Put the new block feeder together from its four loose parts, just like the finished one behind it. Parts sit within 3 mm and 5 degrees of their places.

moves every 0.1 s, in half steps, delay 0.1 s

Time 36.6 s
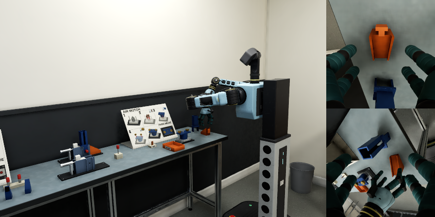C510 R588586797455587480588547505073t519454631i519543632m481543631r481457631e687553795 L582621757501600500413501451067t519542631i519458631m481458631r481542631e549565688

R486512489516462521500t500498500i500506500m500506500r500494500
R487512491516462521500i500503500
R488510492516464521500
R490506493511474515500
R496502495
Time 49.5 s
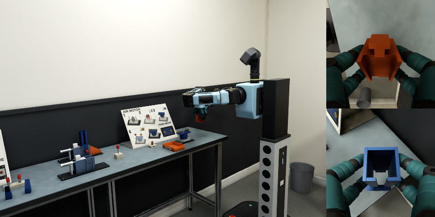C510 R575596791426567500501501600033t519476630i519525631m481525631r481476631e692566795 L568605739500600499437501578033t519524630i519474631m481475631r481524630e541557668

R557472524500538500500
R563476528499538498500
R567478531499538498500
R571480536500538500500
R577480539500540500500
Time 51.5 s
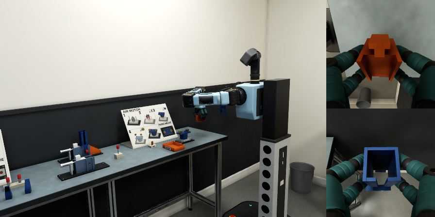C510 R634587822453567557578501563033t519476630i519525631m481525631r481476631e736557785 L568605739500600499437501578033t519524630i519474631m481475631r481524630e541558668

hold
hold
hold
Rt500524491i500461479
R498498496
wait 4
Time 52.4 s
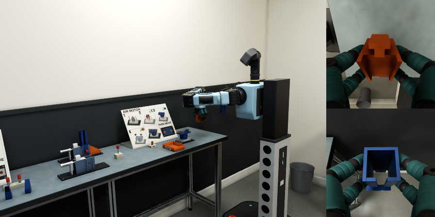C510 R634587822453567557578501563033t519476630i519525631m481525631r481476631e736557786 L569605739500600499437501578033t519524630i519474631m481475631r481524630e541558668

B500502500
B499506500
B499512500
B499517500
B499522500
B498526500
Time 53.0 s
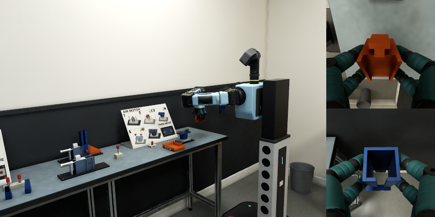C510 R630587818453567557578501563033t519476630i519525631m481525631r481476631e731557781 L565605736500600499437501578033t519524630i519474631m481475631r481524630e536558663

B498531500
B497535500
R500498496 B497539500
B497543500
B497548500
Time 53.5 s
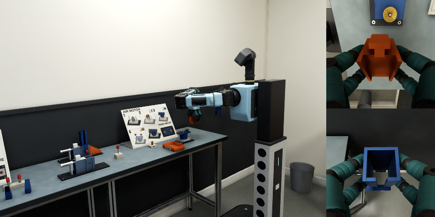C510 R617587806453567557578501563033t519476630i519525631m481525631r481476631e717557768 L552605723500600499437501578033t519524630i519474631m481475631r481524630e522558651

B496552500
B496556500
B495559500
B495562500
B495564500
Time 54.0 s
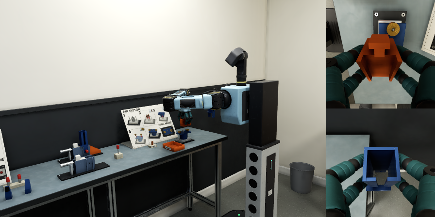C510 R596587786453568557578501563033t519476630i519525631m481525631r481476631e696557748 L531605704500600499437501578033t519524630i519474631m481475631r481524630e501558631

B495567499
B495570499
B495572500
B495574500
B494576500
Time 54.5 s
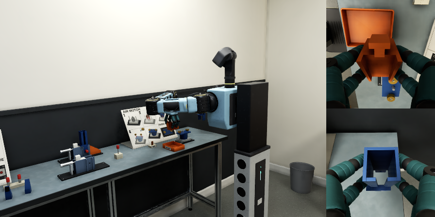C510 R570587762453567557578501563033t519476630i519525631m481525631r481476631e669557723 L505605679500600499438501578033t519524630i519474631m481475631r481524630e474558606

Lt500477492i500540479m500539479r500463482 B494577500
B494577500
B495578500
B495579500
B494579500
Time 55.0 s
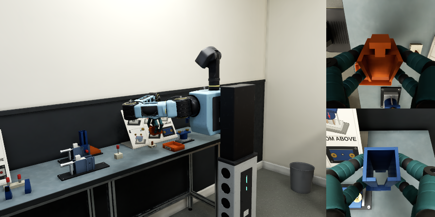C510 R541587734453567557578501563033t519476630i519525631m481525631r481476631e640557695 L476605652500600499438501578033t519524630i519475631m481475631r481524631e444558578

B494578499
B494577499
B494577500
B494576500
B495574500
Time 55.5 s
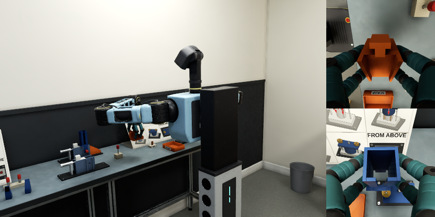C510 R512587706453567557578501563033t519476630i519525631m481525631r481476631e611557667 L446605624500600499438501578033t519524630i519475631m481475631r481524631e415558550

B495572500
B495570500
B495567500
B495565500
B495562500
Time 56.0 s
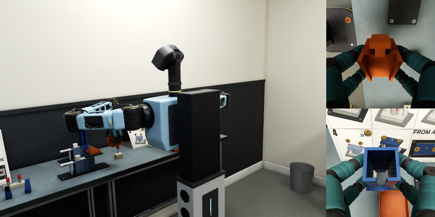C510 R485587681453567557578501563033t519476630i519525631m481525631r481476631e584557643 L419605599500600499438501578033t519524630i519475631m481475631r481524631e389558526

B496559499
B496555500
B496552500
B496548500
B497544500
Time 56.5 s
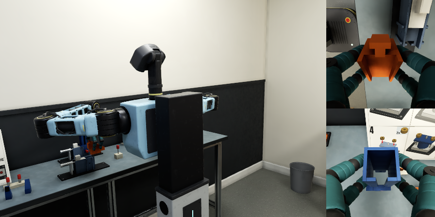C510 R463587661454568557578501563033t519476630i519525631m481525631r481476631e564557623 L398605579500600499438501578033t519524630i519475631m481475631r481524631e368558506

Rt500523491m500461479r500537482 B497539500
B497535500
B498531500
B498526500
B499521500
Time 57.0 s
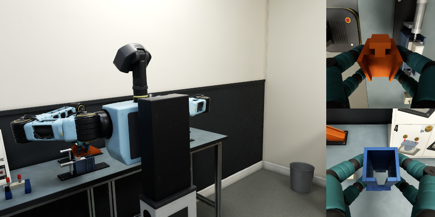C510 R450587648454567557578501563033t519476630i519525631m481525631r481476631e551557611 L384605566500600499438501578033t519524630i519475631m481475631r481524631e355558494

B499516500
B499512500
B499507500
hold
hold
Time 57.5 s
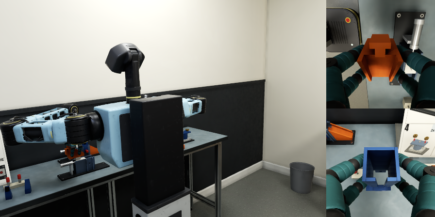C510 R445587643454567557578500563033t519476630i519525631m481525631r481476631e547557607 L379605561500600499438501578033t519524630i519475631m481475631r481524631e351558491

hold
hold
hold
hold
L503500505
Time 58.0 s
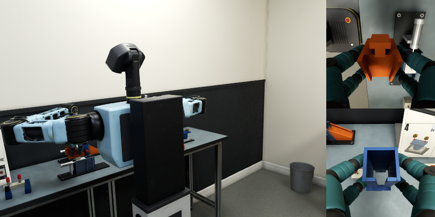C510 R445587644453567557578501563033t519476630i519525631m481525631r481476631e547557607 L379605562500600499438501578033t519524630i519475631m481475631r481524631e351558491

L508500518
L513500534
L516502545
L521502554
L526502561
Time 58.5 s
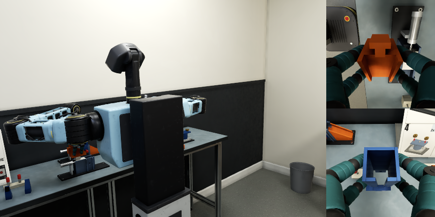C510 R445587644454567557578501563033t519476630i519525631m481525631r481476631e547557607 L382606568500600499438501578033t519524630i519475631m481475631r481524631e353558498

L529502564
L531502563
L532504560
L529504559
L528504557
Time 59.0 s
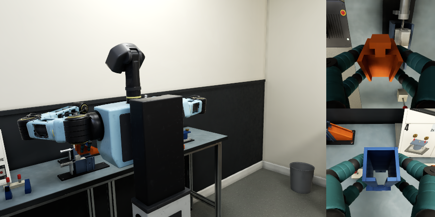C510 R445587644454568557578501563033t519476630i519525631m481525631r481476631e547557607 L388607581500600498438501578033t519524630i519475631m481475631r481524631e360558512

L525506555
L526508552
L525510550
L526510547
L527514545
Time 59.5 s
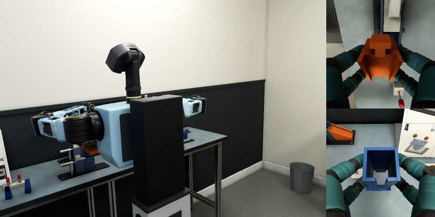C510 R445587644454568557578501563033t519476630i519525631m481525631r481476631e547557607 L393609594500600498438501578033t519524630i519475631m481475631r481524631e369558523

L527524545502502499500
L526536543
L520548530
L514554516
L504554505
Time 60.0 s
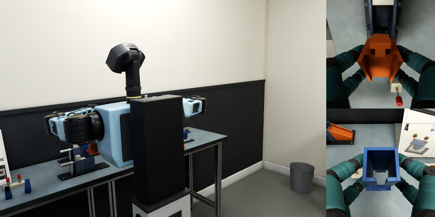C510 R445587644453568557578501563033t519476630i519525631m481525631r481476631e547557607 L399616603501600498438502579033t519524630i519475631m481475631r481524631e377561530

L499550498
L497542495
L497532493
hold
L498506496
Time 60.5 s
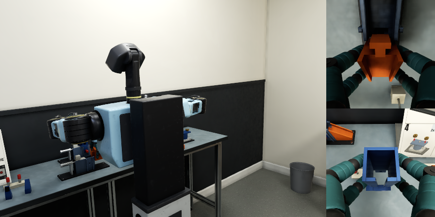C510 R445587644453567557578501563033t519476630i519525631m481525631r481476631e547557607 L399626603501600499438501579033t519524630i519475631m481475631r481524631e377565529

hold
hold
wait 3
L497498495
hold
hold
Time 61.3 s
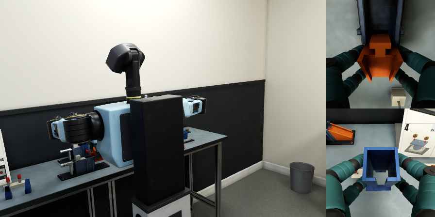C510 R445587644453567557578501563033t519476630i519525631m481525631r481476631e547557607 L399626603501600499438501579033t519524630i519475631m481475631r481524631e377565529

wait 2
L498500496
L497502495
L497504495
L497504495
hold
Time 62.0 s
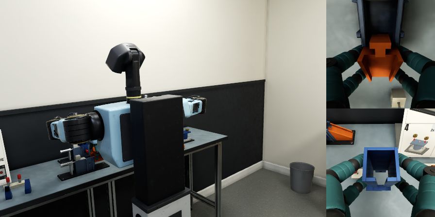C510 R445587644453567557578501563033t519476630i519525631m481525631r481476631e547557607 L398627602501600499438501579033t519524630i519475631m481475631r481524631e377566529

L500500496
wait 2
L500500496
Rt500523492i500461478 L498502496
L498504496
L499504498
